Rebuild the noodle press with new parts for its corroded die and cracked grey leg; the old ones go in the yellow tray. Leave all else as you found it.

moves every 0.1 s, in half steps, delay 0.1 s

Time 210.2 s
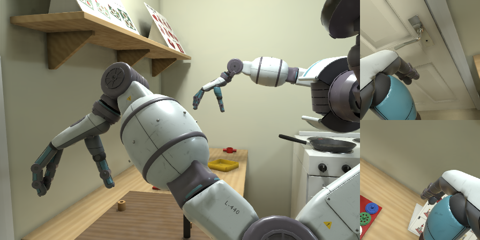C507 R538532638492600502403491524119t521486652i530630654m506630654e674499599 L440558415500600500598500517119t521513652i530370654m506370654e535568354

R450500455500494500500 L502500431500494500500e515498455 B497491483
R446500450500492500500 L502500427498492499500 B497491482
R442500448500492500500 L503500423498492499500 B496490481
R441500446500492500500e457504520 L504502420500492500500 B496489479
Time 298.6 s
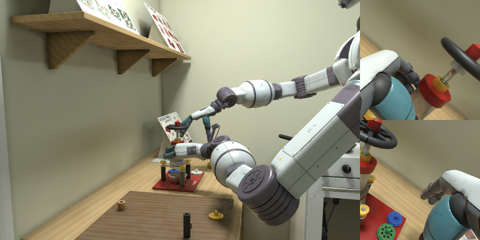C507 R519567619483598503403483516119t521486652i530630654m506630654e665506646 L497578578476535591597501525068t521486653i530398655m506398654e551566422

L491498496500540500500e459448451
L489498497500540500500e457444459
L490500498499538498500e454438467
L491500500499538498500e452432477
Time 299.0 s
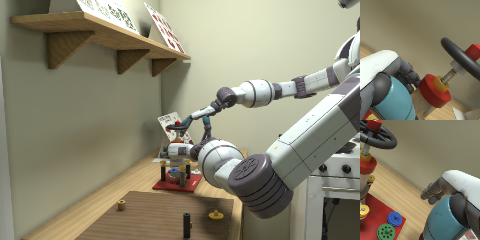C507 R520567619483598503403483516119t521486652i530630654m506630654e665506646 L497578578502534594600501498068t521486653i530398655m506398654e542556414

L488496499500538500500e450424485
L488498499500538500500e448418495
L489498501500538500500
L490498503499540498500
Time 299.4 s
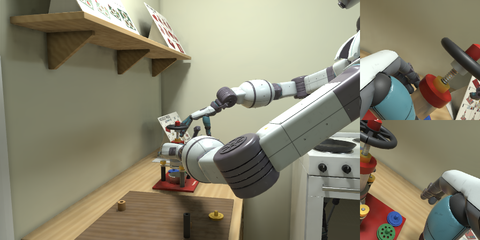C507 R519567619483598503403483516119t521486652i530630654m506630654e665506646 L496578578527534590596501471068t521486653i530398655m506398654e533541413

L490500503499538498500
L489498501500538500500
L492500502498538501500
L488496504498538501500
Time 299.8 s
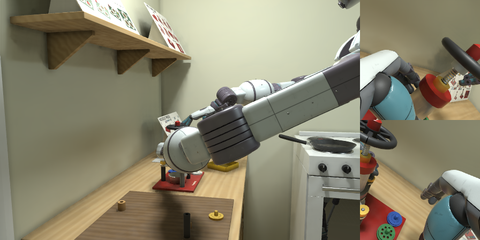C507 R519567619483598503403483516119t521486652i530630654m506630654e665506646 L496579578551533579584501446068t521486653i530398655m506398654e524525421

L488498504498538501500
L493500504498538501500
L494498505498534501500
L496498505497528499500
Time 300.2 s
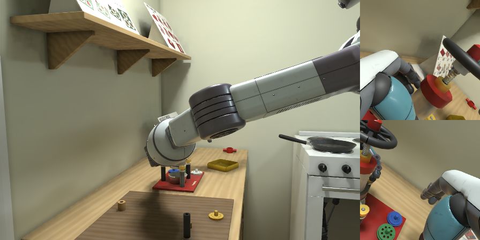C507 R519567619483598503403483516119t521486652i530630654m506630654e665506646 L495578578570534563566501425068t521486653i530398655m506398654e521517434

L497500504498520501500
L496498502500514500500
hold
hold
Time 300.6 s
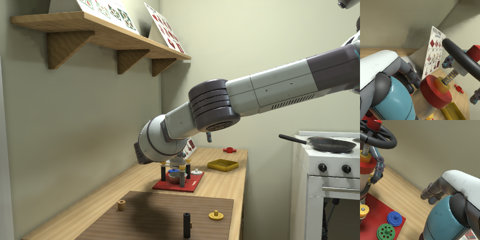C507 R519567619483598503403483516119t521486652i530630654m506630654e665506646 L495578578578534552556500417068t521486653i530398655m506398654e521516442

hold
L502500499t501496500i500503500m500503500
Lm500501500
L503498501t501485498i500510499m500505499
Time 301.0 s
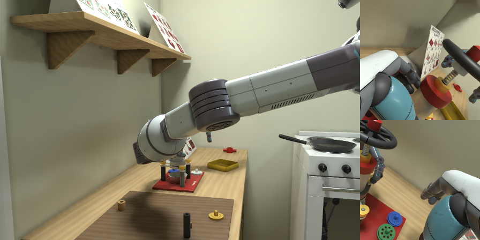C507 R519567619483598503403483516119t521486652i530630654m506630654e665506646 L495578578578534552556500417063t521483653i530400655m506399654e521516441

Lt500499500i500502500m500502500
L500500500t500499500i500503500m500505500
Lt500499501i500504501m500504501
Lt500497500m500505500
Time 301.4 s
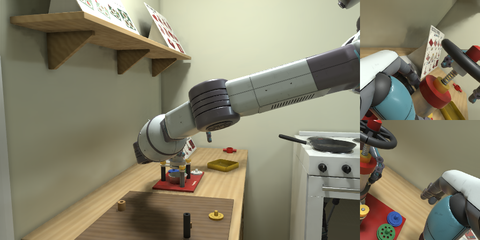C507 R519567619483598503403483516119t521486652i530630654m506630654e665506646 L495578578578534552556500417055t522479653i530405654m506403654e521516441

Lt500496500i500505500m500505500
Lt500496500i500506500m500505500
Li500502500m500505500
Lt500496499i500505499m500502499
Lt501482496i500513497m500505498
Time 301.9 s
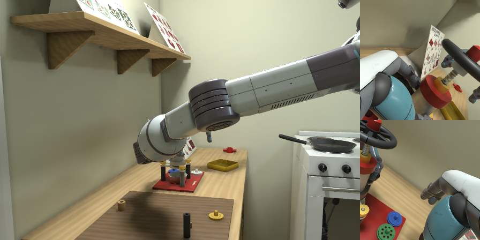C507 R519567619483598503403483516119t521486652i530630654m506630654e665506646 L495578579578534552556500417044t522475653i530411655m506409654e521516441

Lt502470492i500521494m500509497
L502500499498498501500t503466490i500523493m500511497
L501498497498492501500t503466490i500525493m501512497
L503498496500484500500
L504498494502474499500
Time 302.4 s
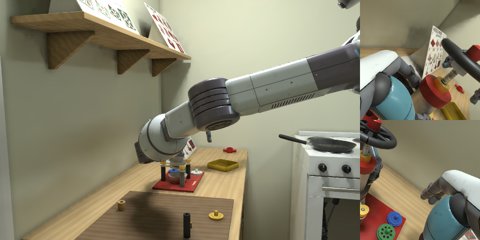C507 R519567619483598503403483516119t521486652i530630654m506630654e665506646 L495578578576535555559500419042t521473653i530412655m506410654e521515440

L505498493501466502500
L506498495501462502500
L506496495502462499500
L506496495502462499500
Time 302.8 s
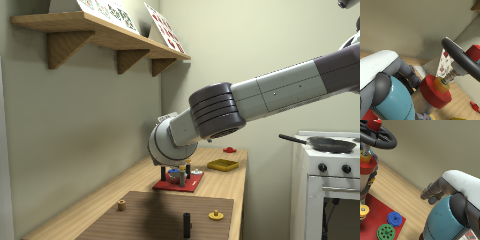C507 R519567619483598503403483515119t521486652i530630654m506630654e665506646 L496578578560535572577500436042t522473653i530412655m506410654e522518426

L506496495501462502500
L509496495501462502500
L509496495502464499500
L507496496503464501500e553598475
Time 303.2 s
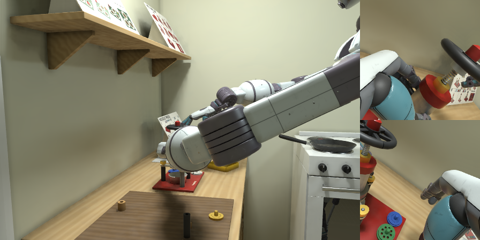C507 R519567619483598503403483516119t521486652i530630654m506630654e665506646 L496578578536535586592499462042t521473653i530411655m506410654e529535413

L508496498503462501500e559600488
L508496498503462501500
L508496498503462501500
L508494498503462501500t505466490i499524493m500512496
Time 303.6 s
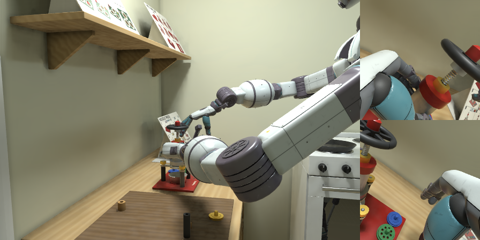C507 R519567619483598503403483516119t521486652i530630654m506630654e665506646 L497578578511535593599500488042t521473653i530411655m506410654e541553413

L509494500503462501500e555574528
L509494500503462501500e550564537
L509494500503462501500e547558543
L507494501501462502500e546552551
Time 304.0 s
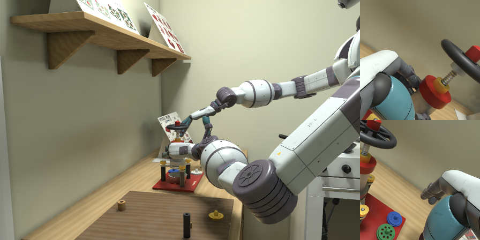C507 R519567620483598503403483516119t521486652i530630654m506630654e665506646 L497578577489535593599499512042t521473653i530412655m506410654e549564417

L508494503501460502500e545548558
L508492503501460502500e543542563
L506492504503462501500e540536565
L507492505501462502500e537530569
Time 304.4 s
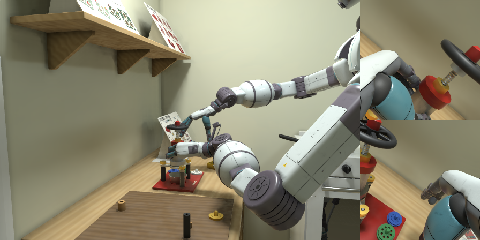C507 R519567620483598503403483516119t521486652i530630654m506630654e665506646 L497577578461535585591500542042t520474653i530412655m506411654e560576431

L507492505501462502500e536524574
L507492505501462502500e535518577
L507492505501462502500e534514579
L507492505501462502500e533508582
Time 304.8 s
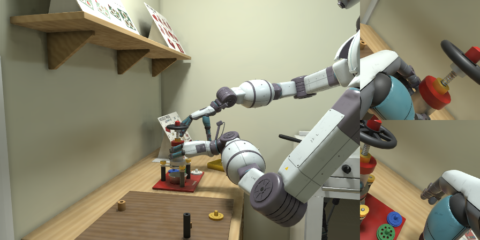C507 R519567620483598503403483516119t521486652i530630654m506630654e665506646 L498577578440535572576500565042t520474653i530412655m506411654e567580447

L505494506501462502500t507465490e531502583
L505492506499462503500e530496586
L505492506499462503500e525490584
L505492506501466502500e506480573
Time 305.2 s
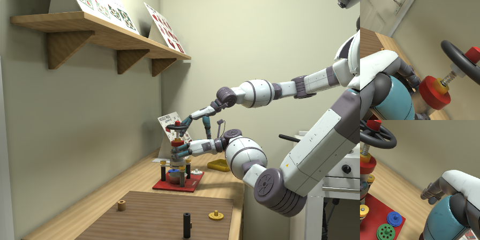C507 R519567620483598503403483516119t521486652i530630654m506630654e665506646 L498577578422535553556500583042t520474653i530412655m506411654e574580463

L505492504501472502500e489472557
L502492504498480501500e483472542
L501492502498486501500e486476530
L501492502500492500500e490486516
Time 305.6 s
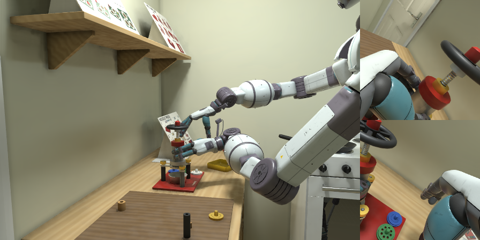C507 R519567620483598503403483516119t521486652i530630654m506630654e665506646 L499577578415534540543500590042t520474653i529412655m506411654e572576471

Lt508465490
hold
hold
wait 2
L500500500e492494497
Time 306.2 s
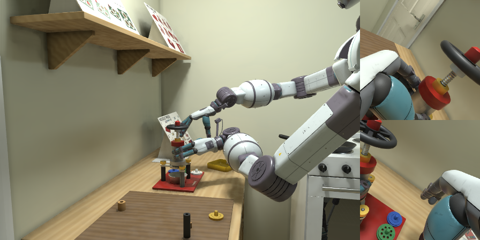C507 R519567619483598503403483516119t521486652i530630654m506630654e665506646 L499577578414535538541500591042t520474653i529412655m506411654e571575473

L500504500t507473494i500518496m500508498e487492497
L500506500t502491499i500506499m500503500e492494497
Lt499500500i499500500m500499500
Lt499500500i500499500
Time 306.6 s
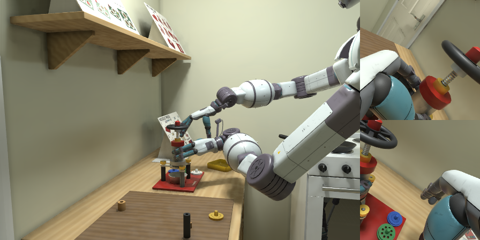C507 R519567619483598503403483516119t521486652i530630654m506630654e665506646 L499577578414534538541500591044t521475653i530411655m506410654e570573473

Lt499500500i500499500m500499500
Lt499500500i500499500m500499500
Lt500502500i500498500m500497500
Lt500507500i500494500m500493500
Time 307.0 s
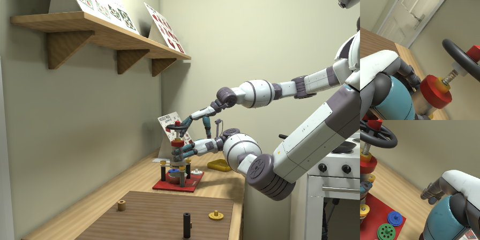C507 R519567619483598503403483516119t521486652i530630654m506630654e665506646 L499578579414534538541500591048t520477653i530409655m506408654e570573473

Lt501509499i500491499m500490500
Lt501508500i500492500m500492500
Lt501504500i500495500m500496500
Lm501500500
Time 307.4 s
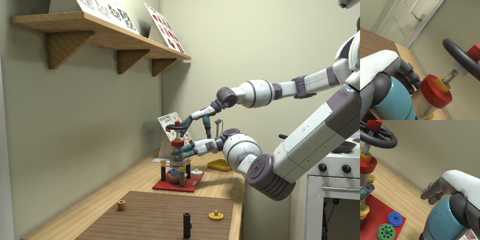C507 R519567619483598503403483516119t521486652i530630654m506630654e665506646 L499578578414534538541500591067t521486653i530399655m506398654e570573473

L499498498500502500500i500499500m501500500
L499498498500508500500i500499500m500499500
L498500496500516500500e500516464
L495500494500526500500e506528445
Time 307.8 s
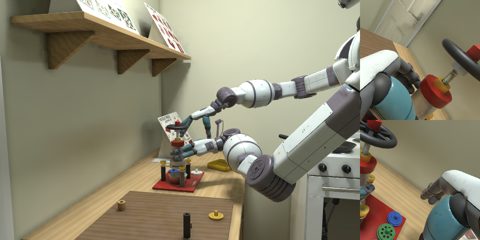C507 R519567619483598503403483516119t521486652i530630654m506630654e665506646 L498578578417535543546500589068t521486653i530398655m506398654e569575469

L494498492500534500500
L494496492501538502500
L495498494501538502500
L495500494501538502500
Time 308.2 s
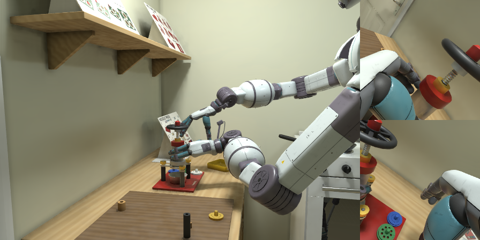C507 R519567619483598503403482515119t521486652i530630654m506630654e665506646 L498578578428535560564500576068t521486653i530398655m506397654e568578458

L495498494500538500500e466490416
L495498494500540500500e463482418
L493498495502540499500e464478420
L493500495502538499500e464474424
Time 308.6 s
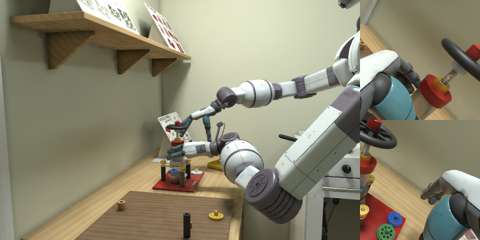C507 R519567619483598503403483516119t521486652i530630654m506630654e665506646 L498578578450535579585500553068t521486653i530398655m506397654e560575438

L493498495500538500500e462470430
L494498496500540500500e463466431
L492498497500540500500e463462436
L492496497500538500500e461456441
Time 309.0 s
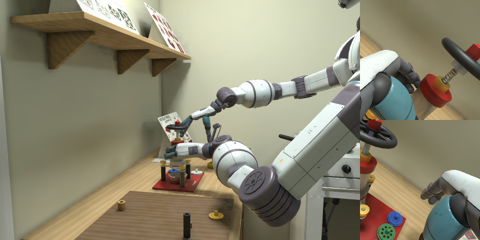C507 R519567619483598503403483516119t521486652i530630654m506630654e665506646 L497578578470535589595500532068t521486653i530398655m506397654e555571428

L492498497500538500500e459452447
L490498498500540500500e458448454
L490500498501540497500e457444459
L490498498499538498500e456438466
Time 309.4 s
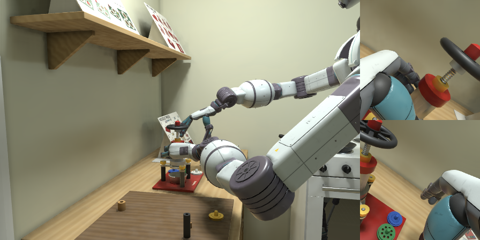C507 R519567619483598503403483516119t521486652i530630654m506630654e665506646 L497578578495535594600501505068t521486653i530398655m506397654e547562417

L490498498500538500500e453432474
L488496499500538500500
L490500498499538498500
L489498501500538500500
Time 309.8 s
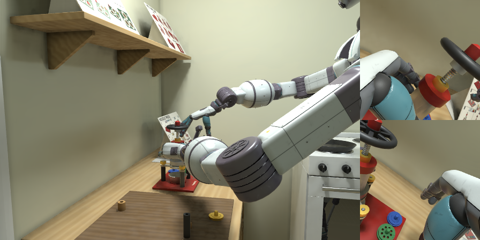C507 R519567619483598503403483516119t521486652i530630654m506630654e665506646 L497578578524534591597500474068t521486653i530398655m506397654e535545412

L489498501500538500500
L489498501500538500500
L489498501497538499500
L490500503497538499500
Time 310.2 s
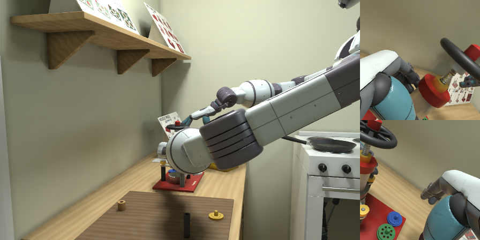C507 R519567619483598503403483516119t521486652i530630654m506630654e665506646 L497578578548534581586500449068t521486653i530398655m506397654e526528417

L488496504498538501500
L491500505498538501500
L491498505498538501500e488464569
L493498504498534501500
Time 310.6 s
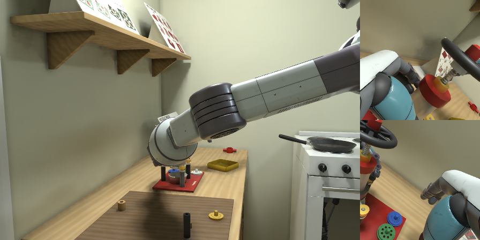C507 R519567619483598503403483516119t521486652i530630654m506630654e665506646 L496578578568534565569501428068t521486653i530398655m506397654e521517430

L496500505498528501500
L497500504498520501500
L497498504499514498500
hold
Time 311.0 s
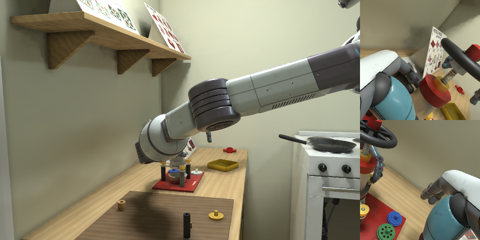C507 R519567619483598503403483516119t521486652i530630654m506630654e665506646 L495577578577534553557500418068t521486653i530398655m506397654e521515440

L500500500500502500500
hold
hold
L498502501t500498500i500502500m500502500
L497504504t500495500i500505500m500505500
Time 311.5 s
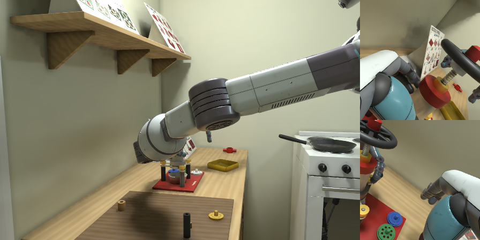C507 R519567619483598503403483516119t521486652i530630654m506630654e665506646 L495577578578534552556500417068t521486653i530398655m506397654e521515441

Lt500495500
Lt500496500i500505500m500505500
Lt500496500i500505500m500505500
Lt500496500i500505500m500505500
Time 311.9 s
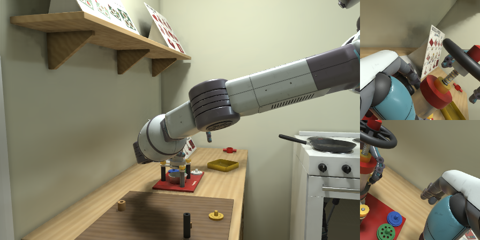C507 R519567619483598503403483516119t521486652i530630654m506630654e665506646 L495578579578534552556500417057t521481653i530404655m506403654e522515442

Lt500496500i500505500m500505500
Lt500496500i500505500m500505500
Lt500496500i500505500m500505500
Lt500501500i500506500m500505500
